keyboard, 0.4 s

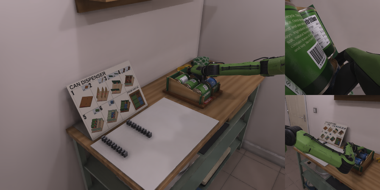R 343 653 1298, 12 81 57, -69 -34 64, 78, tips 15 0 124, 24 93 126, 6 93 125, -10 40 66. Base. Camera 1541, -1 52 86, 100 2 0

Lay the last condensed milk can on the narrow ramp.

> r35 x1
